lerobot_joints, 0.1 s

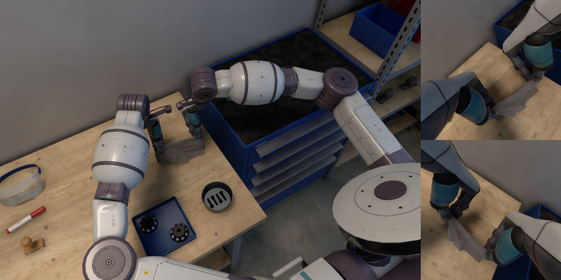R joints 135 11 -84 79 -92 90 -114, 769 169 89, -42 5 -91, 91 8 -41, 0, tips 21 45 154, 31 61 154, 5 59 153. L joints 144 53 -98 88 100 -84 21, 783 316 90, -43 4 -90, -87 25 42, 0, tips 20 -49 153, 30 -65 156, 6 -62 153. Torso joints 280. Camera 121 438 1032, 51 -26 -82, -49 -87 -3
{"right_j1.pos": 135.2, "right_j2.pos": 10.8, "right_j3.pos": -84.4, "right_j4.pos": 79.0, "right_j5.pos": -92.4, "right_j6.pos": 89.8, "right_j7.pos": -113.8, "right_grip.pos": 0, "right_thumb_x.pos": 20.7, "right_thumb_y.pos": 45.5, "right_thumb_z.pos": 154.1, "right_index_x.pos": 30.7, "right_index_y.pos": 61.0, "right_index_z.pos": 154.4, "right_middle_x.pos": 5.2, "right_middle_y.pos": 59.1, "right_middle_z.pos": 152.9, "left_j1.pos": 143.8, "left_j2.pos": 53.3, "left_j3.pos": -97.7, "left_j4.pos": 87.6, "left_j5.pos": 99.9, "left_j6.pos": -84.2, "left_j7.pos": 20.7, "left_grip.pos": 0, "left_thumb_x.pos": 20.3, "left_thumb_y.pos": -48.5, "left_thumb_z.pos": 153.4, "left_index_x.pos": 29.6, "left_index_y.pos": -64.8, "left_index_z.pos": 155.5, "left_middle_x.pos": 6.3, "left_middle_y.pos": -62.5, "left_middle_z.pos": 153.3, "t1.pos": 280.4}

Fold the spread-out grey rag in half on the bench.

{"right_j1.pos": 134.3, "right_j2.pos": 9.6, "right_j3.pos": -84.9, "right_j4.pos": 74.3, "right_j5.pos": -93.3, "right_j6.pos": 88.7, "right_j7.pos": -117.4, "right_grip.pos": 0, "right_thumb_x.pos": 25.8, "right_thumb_y.pos": 83.0, "right_thumb_z.pos": 137.6, "right_index_x.pos": 27.9, "right_index_y.pos": 38.1, "right_index_z.pos": 143.7, "right_middle_x.pos": 6.6, "right_middle_y.pos": 50.9, "right_middle_z.pos": 148.2, "left_j1.pos": 142.8, "left_j2.pos": 50.3, "left_j3.pos": -98.8, "left_j4.pos": 82.8, "left_j5.pos": 100.0, "left_j6.pos": -82.6, "left_j7.pos": 18.5, "left_grip.pos": 0, "left_thumb_x.pos": 25.7, "left_thumb_y.pos": -83.9, "left_thumb_z.pos": 137.8, "left_index_x.pos": 28.5, "left_index_y.pos": -38.1, "left_index_z.pos": 143.0, "left_middle_x.pos": 6.9, "left_middle_y.pos": -54.4, "left_middle_z.pos": 148.7, "t1.pos": 282.2}
